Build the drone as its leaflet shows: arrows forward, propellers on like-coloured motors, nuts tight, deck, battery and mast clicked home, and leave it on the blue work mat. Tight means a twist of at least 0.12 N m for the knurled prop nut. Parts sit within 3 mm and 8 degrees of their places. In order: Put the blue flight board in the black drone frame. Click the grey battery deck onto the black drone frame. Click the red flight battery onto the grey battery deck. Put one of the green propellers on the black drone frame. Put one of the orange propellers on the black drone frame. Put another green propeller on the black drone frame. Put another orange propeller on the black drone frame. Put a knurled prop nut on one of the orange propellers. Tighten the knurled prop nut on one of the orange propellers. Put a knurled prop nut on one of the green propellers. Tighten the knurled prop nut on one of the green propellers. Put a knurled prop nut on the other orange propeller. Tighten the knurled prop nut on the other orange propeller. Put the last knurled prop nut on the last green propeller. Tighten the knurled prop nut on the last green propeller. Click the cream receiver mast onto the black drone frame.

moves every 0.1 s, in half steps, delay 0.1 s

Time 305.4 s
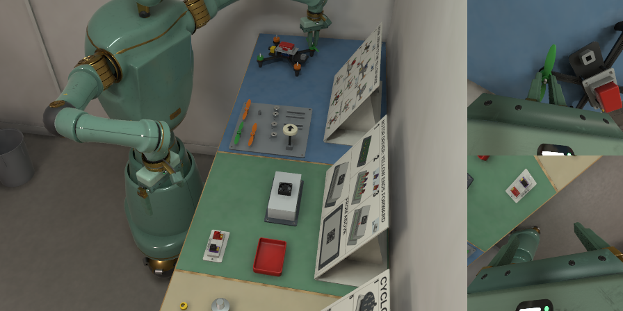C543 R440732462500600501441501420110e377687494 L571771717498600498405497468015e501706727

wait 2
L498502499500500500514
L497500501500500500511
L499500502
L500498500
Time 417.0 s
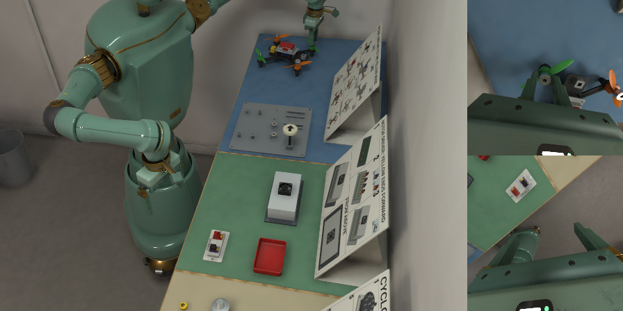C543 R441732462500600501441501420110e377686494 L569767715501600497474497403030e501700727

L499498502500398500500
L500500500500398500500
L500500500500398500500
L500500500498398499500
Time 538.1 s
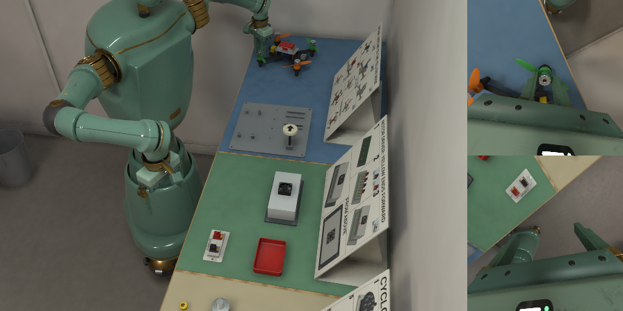C543 R440732462500600501441501420110e377686494 L516767699497600500427497568030e458715744

L497498501500398500500
L499498502500398500500e501474503
L500500500500400500500
L500500500500400500500e504476500
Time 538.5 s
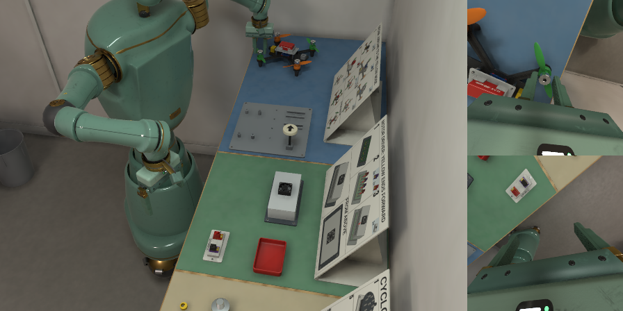C543 R440732462500600501441501420110e377686494 L514767700497600498400497498030e458709745

L500500500500398500500e504478500
L499498502500398500500e506478499
L499500502500398500500
L498500499500398500500e502478501
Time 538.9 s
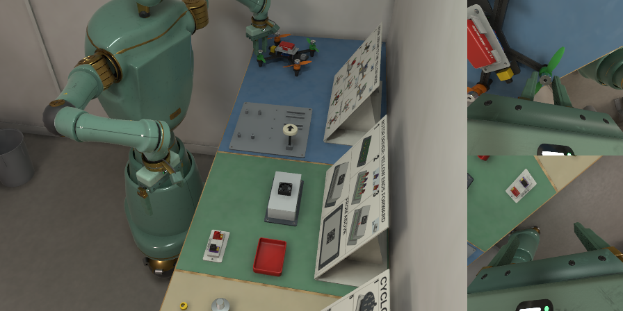C543 R440732462500600501441501420110e377686494 L512767700499600497429497430030e459703745

L498500499500398500500
L500498500500398500500e502480501
L500498500500398500500
L500500500498400499500e501480498
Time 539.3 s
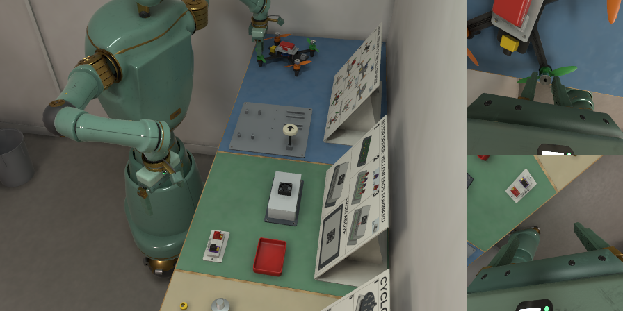C543 R441732462500600501441501420110e377686494 L511767698502600498498498400030e460698744

L499500502498400499500e499482497
L499498502500398500500e501482498
L500498500500398500500
L500500500500400500500e507480497
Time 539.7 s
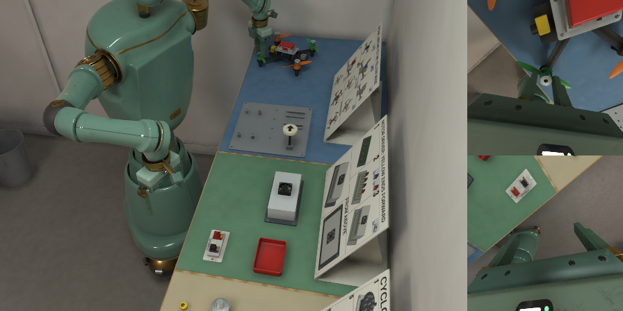C543 R441732462500600501441501419110e377686494 L512767696503600499568497427030e461693744

L500500500500406500500
L500500500498442499500
L498500499498478499500
hold
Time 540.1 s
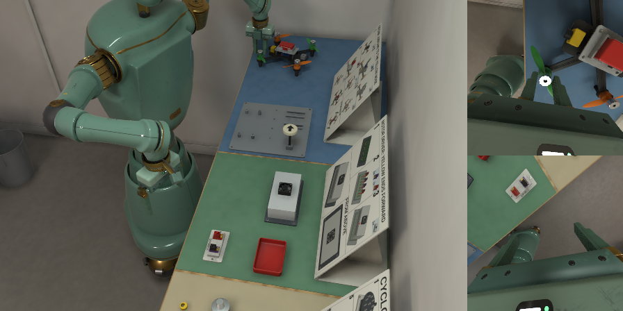C543 R441732462500600501441501420110e377686494 L513767696503600501596497473030e462691743

L499498502500500500495
hold
L500500500500502500495
hold
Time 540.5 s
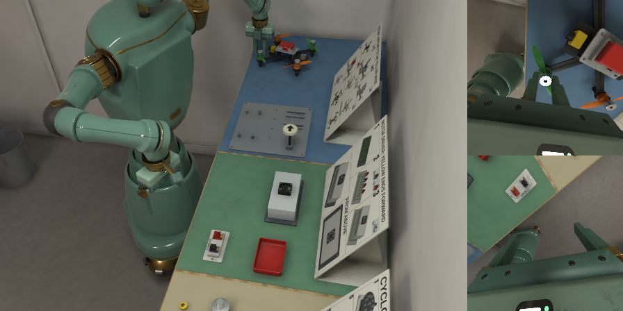C543 R441732462500600501441501420110e377686494 L513767696503600501596497473021e462690743

L500500500500500500495
hold
L500500500500502500495
L500500500500516500500e499510502
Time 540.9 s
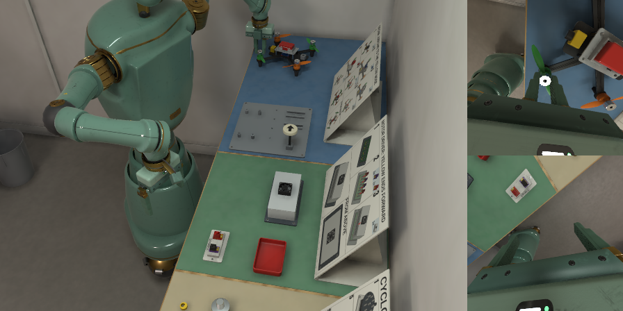C543 R441732462500600501441501420110e377686494 L513767696503600501596497473021e462690743

L500500500500534500504
L500500500500562500500e499516502
L500500500500590500500
L500500500500600500500e495522504
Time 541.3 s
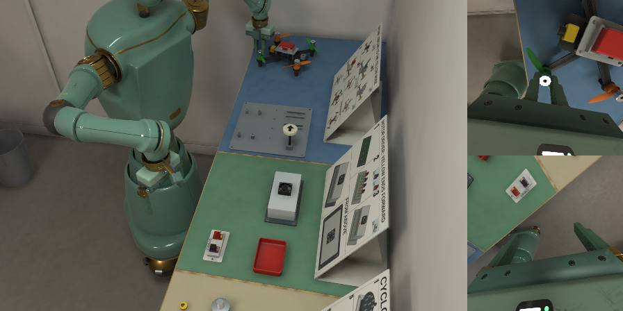C543 R441732462500600501441501420110e377686494 L512767696503600500586497448021e461693744

L500500500500602500500
L500500500500602500500e496524502
L500500500500602500500
L500500500500602500500e496524502
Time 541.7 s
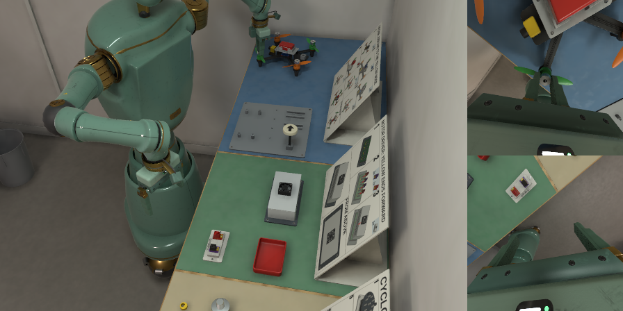C543 R441732462500600501441501420110e377686494 L511767698502600497517497402021e460698744

L499500502500602500500
L499500502500602500500e493524503
L499500502500602500500e494528501
L500500500500600500500
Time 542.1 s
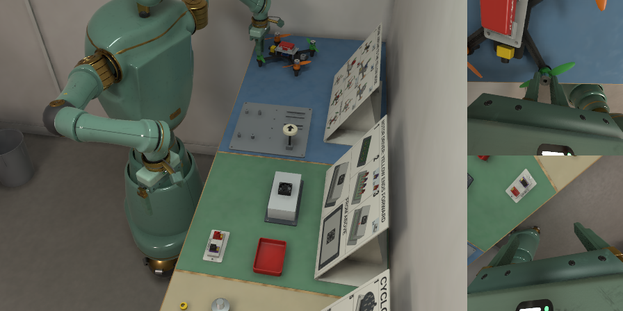C543 R440732462500600501441501420110e377686494 L512767699500600497444497417021e459704745

L500500500500600500500e494526501
L500500500500602500500
L500500500500602500500e494524501
L500500500500602500500e496530500
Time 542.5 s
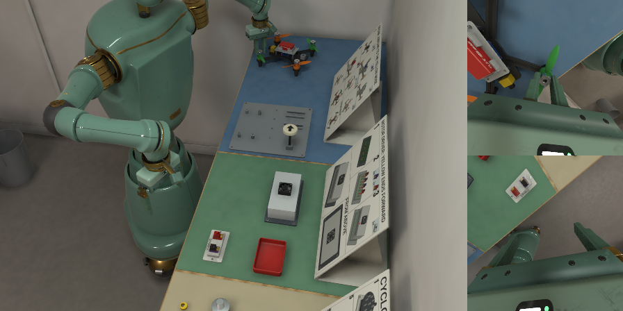C543 R441732462500600501441501419110e377686494 L513767700497600498402497478021e459708745

L500500500500602500500
L502500501500602500500e496524500
L502500501500600500500e497528498
L502500501500600500500e499530497
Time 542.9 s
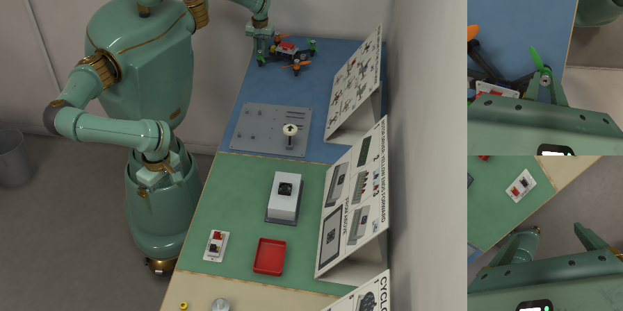C543 R440732462500600501441501420110e377686494 L515767700496600500410497544021e458713744

L500498500498602499500
L500498500498602499500e497530493
L500498500500604500500e500534493
L500498500500600500500
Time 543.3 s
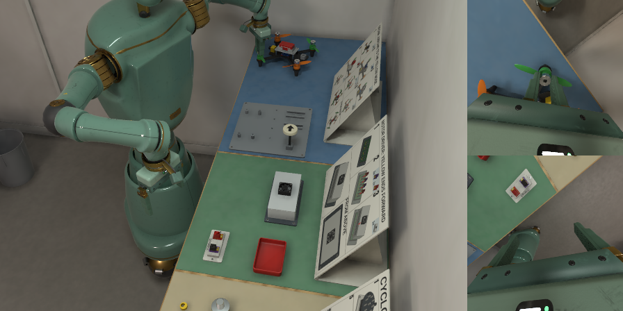C543 R441732462500600501441501420110e377686494 L516767698497600502475497597021e458721743

L500500500500600500500e501532491
L500500500500602500500
L500500500500602500500e499534490
L500500500498602499500
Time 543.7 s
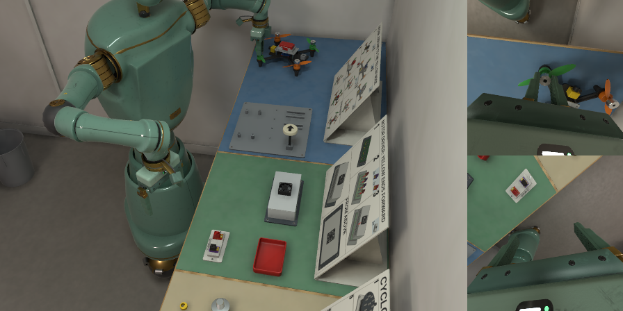C543 R440732462500600501441501420110e377686494 L516767697499600504541497591021e458725742

L500498500498594499500e499536487
L500498500500558500500
L500498500500522500500
hold
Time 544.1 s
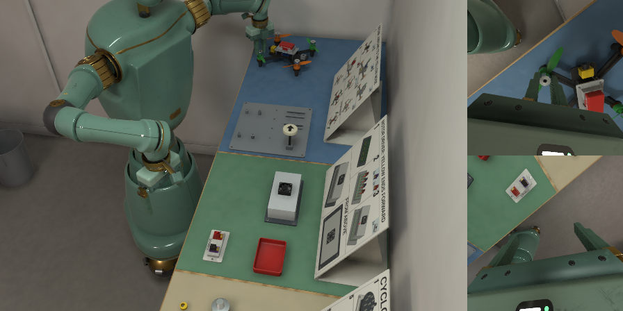C543 R441732462500600501441501419110e377686494 L515767696502600503587497549021e458732739

hold
L500498500500498500514
L500498500500498500509
hold
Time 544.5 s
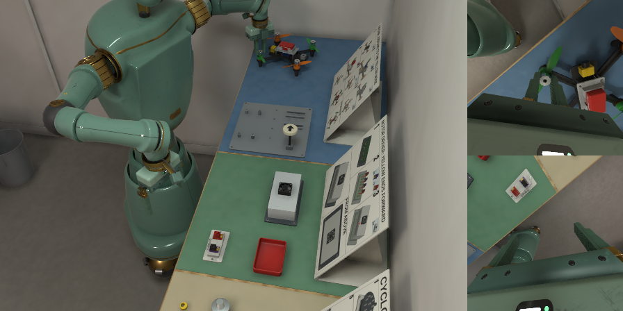C543 R441732462500600501441501420110e377686494 L515767696502600503587497549035e458732739

hold
L498500499500498500500
L498500499500484500500
L499500502500466500500
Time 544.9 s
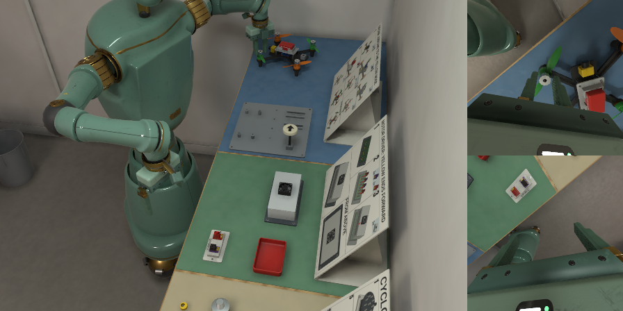C543 R441732462500600501441501420110e377686494 L515767696502600503587497549030e458732740

L499500502500438500500e498482506
L500500500500412500500
L500498500500400500500e501470510
L500498500500400500500
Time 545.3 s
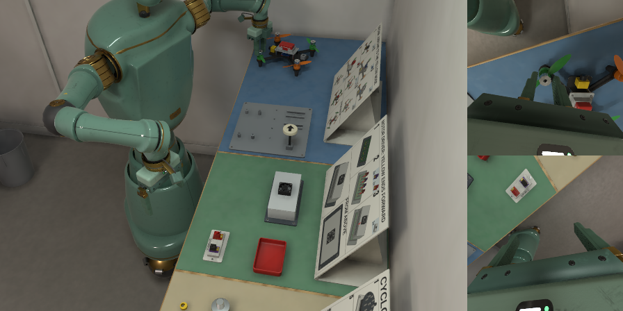C543 R440732462500600501441501420110e377686494 L516768696500600503550497587030e458726742

L500500500500398500500e499470509
L499500502500398500500e497472508
L499498502501400498500e498476506
L500500500500400500500
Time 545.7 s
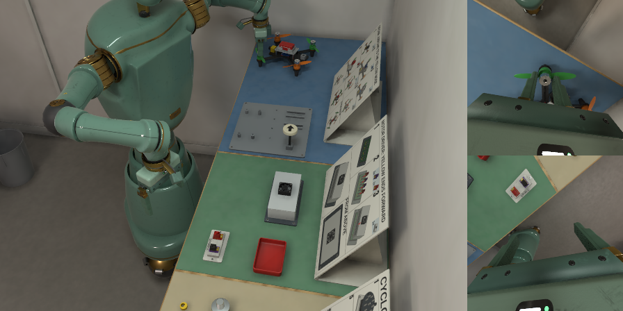C543 R440732462500600501441501420110e377686494 L516767698497600502475497597030e458719743

L500500500500398500500e501470506
L500498500500400500500
L500498500500400500500e501472506
L499500502500398500500e501476503
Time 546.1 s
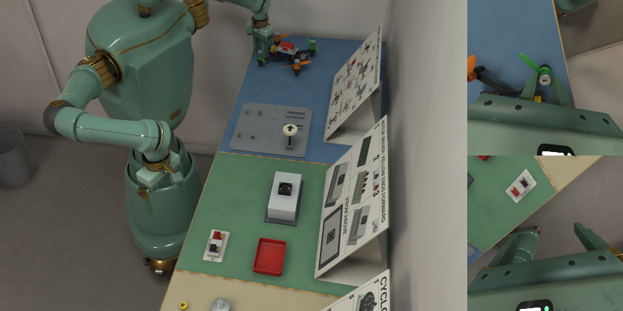C543 R441732462500600501441501419110e377686494 L515767700497600500421497561030e458714744

L499500502500398500500e502480501
L498500499500398500500
L498498499500398500500e504474500
L500500500500400500500
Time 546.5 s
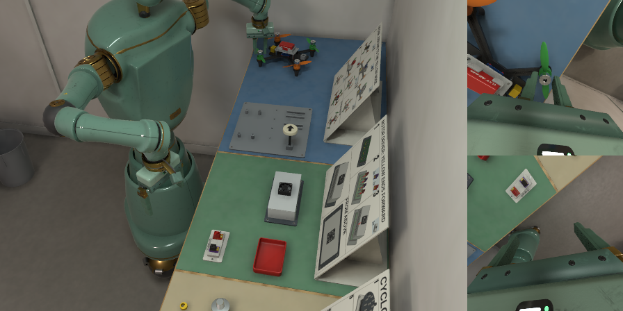C543 R441732462500600501441501420110e377686494 L513767700498600498402497479030e459707745

L500500500500398500500e504476500
L499500502500400500500e503482499
L499498502500400500500
L500498500500398500500e502478501
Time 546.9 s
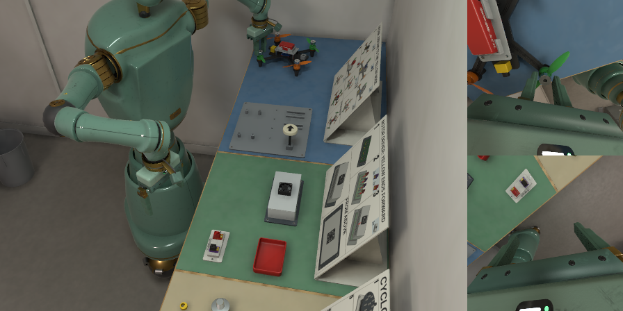C543 R441732462500600501441501420110e377686494 L512768699500600497444497418030e460701745

L500500500500398500500
L500500500500398500500e503480499
L500498500500398500500
L500498500498400499500e501482498
